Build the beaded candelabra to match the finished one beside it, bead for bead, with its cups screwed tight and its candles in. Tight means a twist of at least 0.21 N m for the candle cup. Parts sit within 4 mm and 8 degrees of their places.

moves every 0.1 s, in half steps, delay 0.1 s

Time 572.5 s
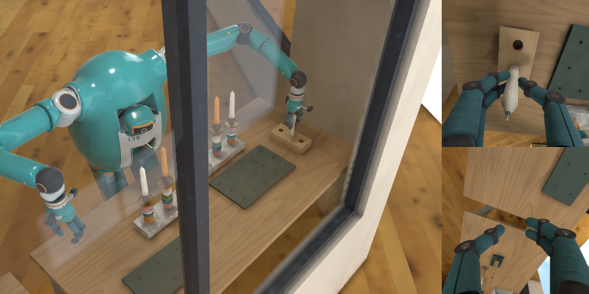C542 R388798472500600500595500470035t500473646i512525646m488525647e326748513 L581838655500600500439500421010t500512646i512484646m488485646e526751697

L502494501
L501488498
L500486500
L500484500
L501484498
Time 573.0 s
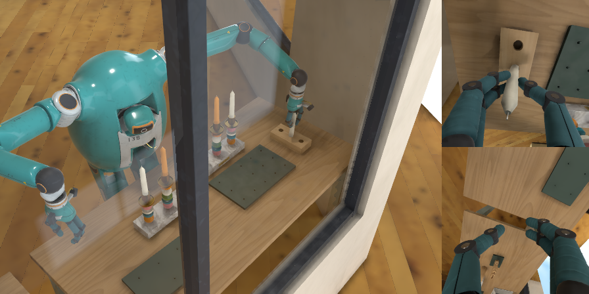C542 R388798472500600500595500470035t500473646i512525646m488525647e326748513 L581835655500600500439500421010t500512646i512484647m488485646e526750697

L498484499
L498484499
L500482500
L500478500
L500472500
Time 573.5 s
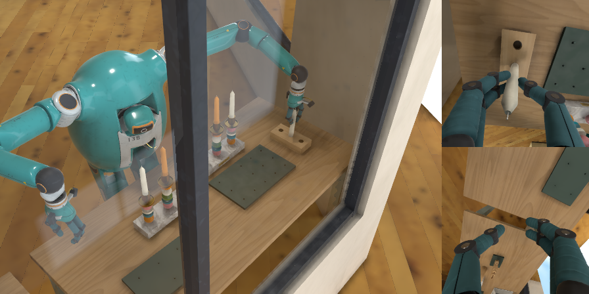C542 R388798472500600500595500470035t500473646i512525646m488525647e326748513 L581831655500600500439500421010t500512646i512484647m488485646e525749698

L500464500
L499456502
L498452499
L496452496500502500500
L490450488500504500500
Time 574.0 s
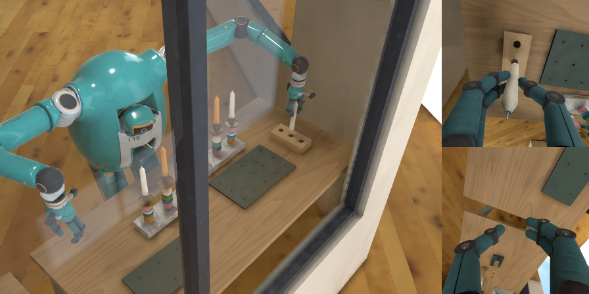C542 R388798473500600500595500470035t500473646i512525646m488525647e326748513 L581819655500600500439500421010t500512646i512484647m488485646e523746699

L482446478500506500500
L474442467500506500500
L469442463500508500500
L466446461500510500500e498482495
L461452456500510500500
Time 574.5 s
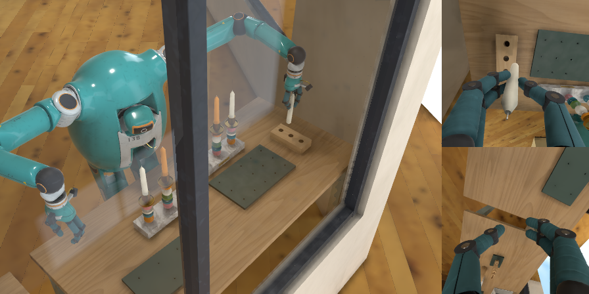C542 R388798472500600500595500470035t500473646i512525646m488525647e326748513 L575804647500600500434500425009t500512646i512484647m488485646e522742700

L457460452500510500500
L450480448501512503500
L449472446499510502500
L446472446500510500500
L445474448500512500500
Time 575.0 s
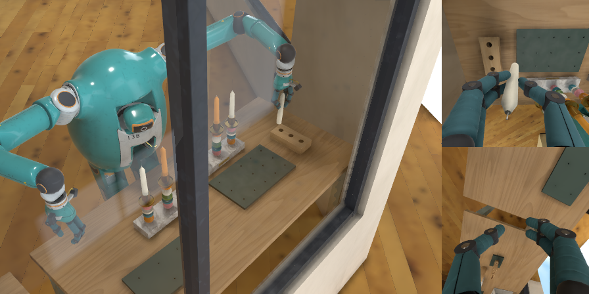C542 R388798472500600500595500470035t500473646i512525646m488525647e326748513 L562795633500600500427500432009t500512646i512484647m488486646e523739698

L445476448499512502500
L445478448499512502500
L447478449500512500500
L447480449500512500500
L444484450500510500500e511490465
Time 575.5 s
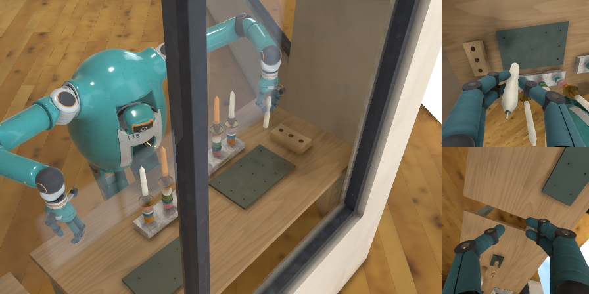C542 R388798472500600500595500470035t500473646i512525646m488525647e326748513 L547788619501600500419500441009t500512646i512484647m488486646e525739691

L443488449501510503500
L442492447501512503500
L443492445498512499500
L442498447500512500500
L441496448499512502500
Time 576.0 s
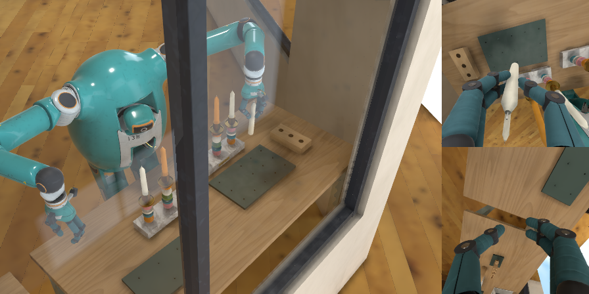C542 R388798472500600500595500470035t500473646i512525646m488525647e326748513 L531786604501600500413501450009t500512646i512484647m488486646e529738680

L442496447499512502500
L441498448500512500500e504492442
L441498448500512500500
L443496449500512500500
L443494449499512502500
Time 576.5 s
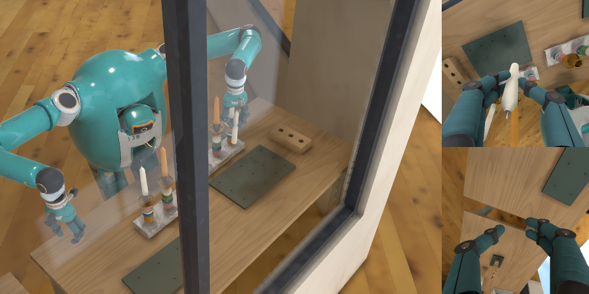C542 R388798472500600500595500470035t500473646i512525646m488525647e326748513 L514785590500600500408500460009t500512646i512484647m488486646e530737664

L441496448497512501500
L440498446498512499500
L441498448500512500500e485490430
L442498451500512500500
L443498458500510500500
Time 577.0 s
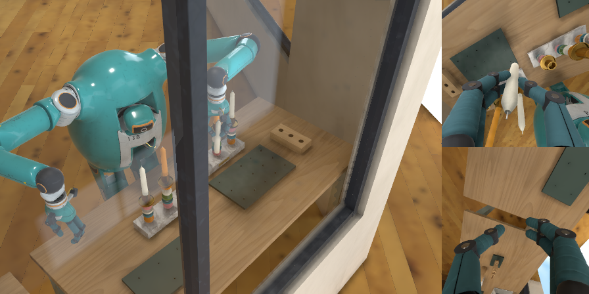C542 R388798472500600500595500470035t500473646i512525646m488525647e326748513 L498784576500600500404500471009t500512646i512484647m488486646e528735645

L444496470500510500500
L443498480499508502500
L444500492499506502500
L445502497500504500500
L446502496500504500500
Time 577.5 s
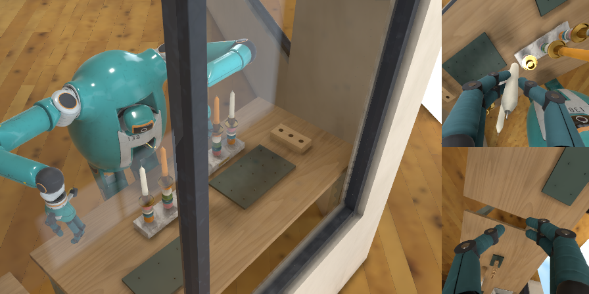C542 R388798472500600500595500470035t500473646i512525646m488525647e326748513 L482784570500600500402500479009t500512646i512484647m488486646e524734632

L448502497500506500500
L452504498
L461508498499502502500
L474512498499502502500
L485514499500502500500
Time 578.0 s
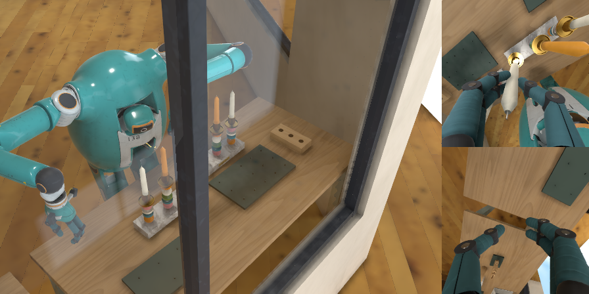C542 R388798472500600500595500470035t500473646i512525646m488525647e326748513 L469785569500600500402500482009t500512646i512484647m488486646e520733624

L494516499
L498516499
L500512500
hold
hold
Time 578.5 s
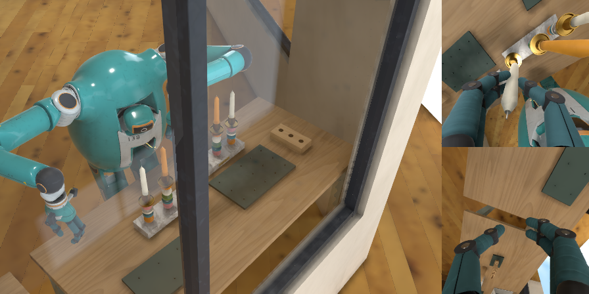C542 R388798472500600500595500470035t500473646i512525646m488525647e326748513 L468789569500600500402500483009t500512646i512484647m488486646e519735622

L500500500
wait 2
L500502500
L502504501
L504506502e503496504
L504508500
L504506500t500493498
L504504500
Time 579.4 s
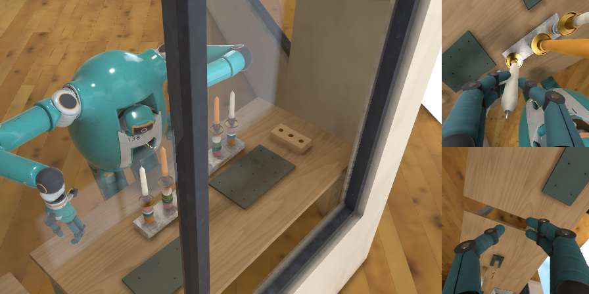C542 R388798473500600500595500470035t500473646i512525646m488525647e326749513 L469791569500600500402500483009t500512646i512484647m488486646e520735623

L503506499
L501508498
L501508498
L500508500
L500508500
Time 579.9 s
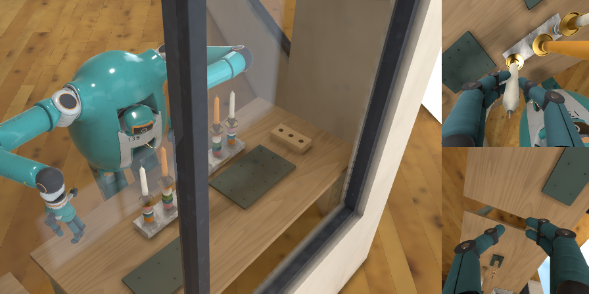C542 R388798472500600500595500470035t500473646i512525646m488525647e326748513 L469792568500600500402500483009t500512646i512484647m488486646e520736623

L500506500
L500506500
L500508500
L500508500
L500508500
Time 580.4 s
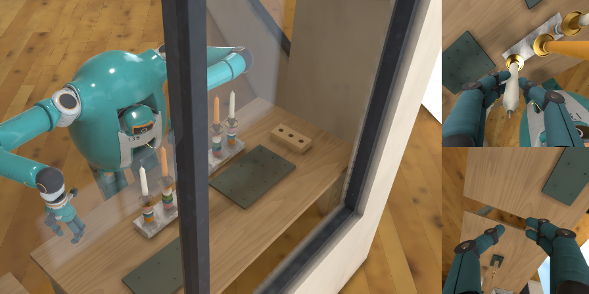C542 R388798472500600500595500470035t500473646i512525646m488525647e326748513 L469794568500600500402500483009t500512646i512484647m488486646e520737623

L497508501
L497506501
L500506500
L500508500
L500508500
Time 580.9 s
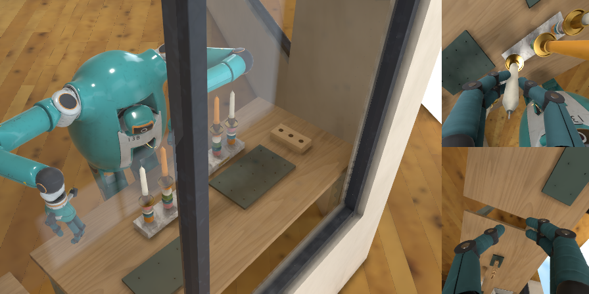C542 R388798472500600500595500470035t500473646i512525646m488525647e326748513 L469796569500600500402500483009t500512646i512484647m488486646e521738622

L500506500
L500506500
L500506500
L500506500
L502508501
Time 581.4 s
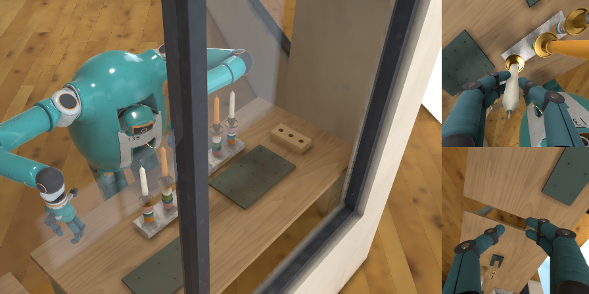C542 R388798472500600500595500470035t500473646i512525646m488525647e326748513 L469798569500600500402500483009t500512646i512484647m488486646e521739622

L502508501
L500508500
L500506500
L500500500
Lt500492496i500508497m500507497
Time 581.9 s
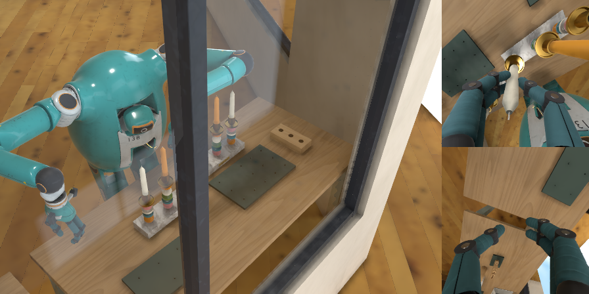C542 R388798473500600500595500470035t500473646i512525646m488525647e326748513 L469800569500600500402500483009t500512646i512484647m488486646e521740622

hold
hold
Li500507498m500506498
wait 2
Lt500496499i500503499m500503499
Lt500501500i500500499m500500499
Lt500502500i500498500m500498500
Lt500503500i500497500m500497500
Lt500504500i500496500m500496500
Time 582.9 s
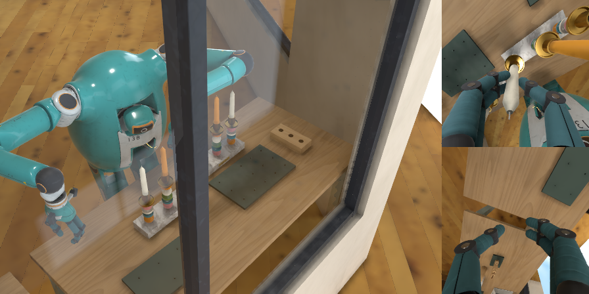C542 R388798472500600500595500470035t500473646i512525646m488525647e326748513 L469800569500600500402500483012t500513646i512483646m488485646e521740622

Lt500511499i500491500m500491500
Lt500517499i500485500m500484500
Li500489500m500488500
Lt500509500i500494500
Lm500497500
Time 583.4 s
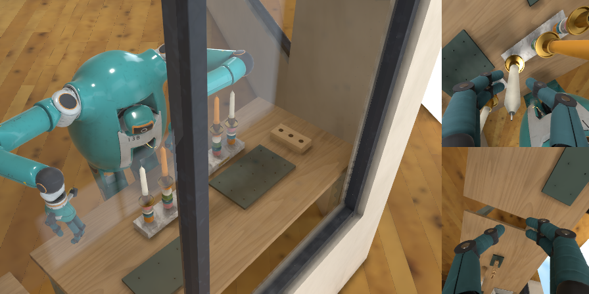C542 R388798472500600500595500470035t500473646i512525646m488525647e326748513 L469800569500600500402500483040t500529645i512471647m488472646e521740622

hold
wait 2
L500494500
L500488500
L500478500
L498470499
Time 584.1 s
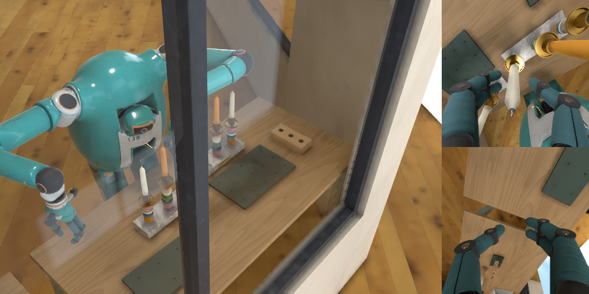C542 R388798472500600500595500470035t500473646i512525646m488525647e326748513 L469799569500600500402500483045t500532645i512469647m488469646e521740622

L498462499
L500456500
L500454500
L498454499
L501454498
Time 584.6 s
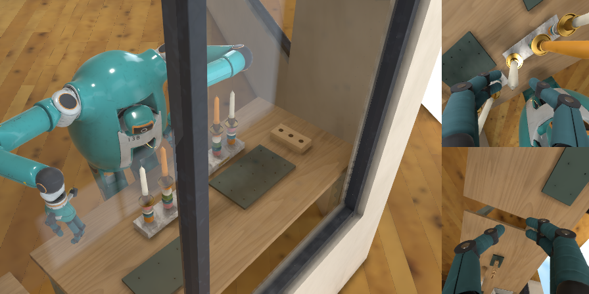C542 R388798472500600500595500470035t500473646i512525646m488525647e326748513 L469788568500600500402500483045t500532645i512469647m488469646e520734623

L504454497
L509458500500498500500
L516462499500496500500
L532470498500492500500
L548478497500488500500
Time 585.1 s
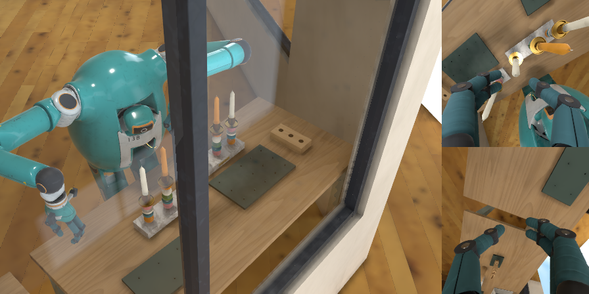C542 R388798472500600500595500470035t500473646i512525646m488525647e326748513 L471776568500600500402500481045t500532645i512469647m488469646e518729625

L564486496500484500500
L574492494502480501500
L579496494504478502500e512502526
L577498494504478502500
L573500492507476504500
